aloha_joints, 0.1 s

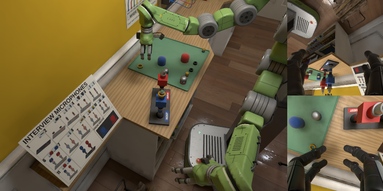R joints -13 27 27 58 121 147 39, 596 -75 227, -1 0 -100, -9 100 0, 38, tips 19 -27 146, 18 27 147, -18 27 147, -18 -27 147. L joints 69 -7 58 50 133 163 -102, 304 503 181, 26 -43 -87, 85 52 0, 126, tips 18 74 147, 18 -74 147, -18 -74 147, -18 74 147. Torso joints 834. Base. Camera 435 830 946, 12 -64 -76, -98 -20 0
[1.209, -0.122, 1.010, 0.880, 2.330, 2.845, -1.778, 1.00, 0.018, 0.074, 0.147, 0.018, -0.074, 0.147, -0.018, -0.074, 0.147, -0.018, 0.074, 0.147, -0.229, 0.470, 0.467, 1.013, 2.114, 2.561, 0.684, 0.30, 0.019, -0.027, 0.146, 0.018, 0.027, 0.147, -0.018, 0.027, 0.147, -0.018, -0.027, 0.147, 0.834, 0.000, 0.000, 0.000]

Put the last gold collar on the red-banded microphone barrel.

[1.209, -0.121, 1.009, 0.880, 2.329, 2.844, -1.778, 1.00, 0.018, 0.074, 0.147, 0.018, -0.074, 0.147, -0.018, -0.074, 0.147, -0.018, 0.074, 0.147, -0.146, 0.541, 0.367, 0.983, 2.210, 2.430, 0.700, 0.30, 0.019, -0.027, 0.146, 0.018, 0.027, 0.146, -0.018, 0.027, 0.146, -0.018, -0.027, 0.147, 0.834, 0.000, 0.000, 0.000]
